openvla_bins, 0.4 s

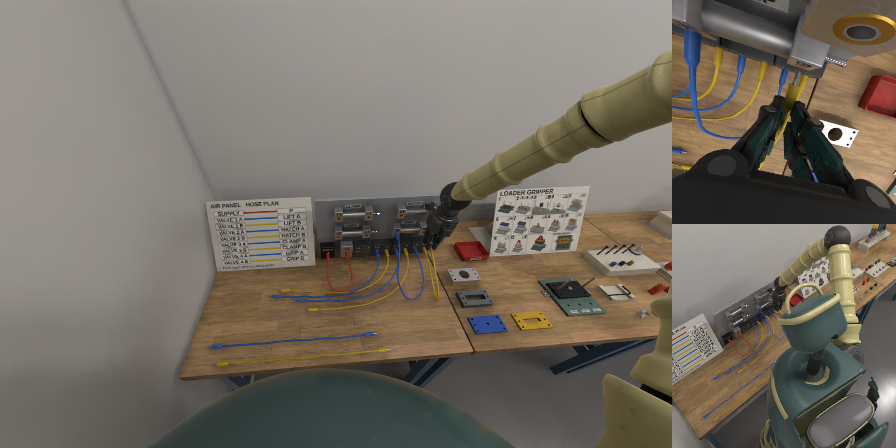R 355 69 842, -1 65 76, 100 -5 6, 12. Head 6 43. Camera 810, 0 -73 -68

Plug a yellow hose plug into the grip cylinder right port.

127 125 131 128 128 128 0 128 128
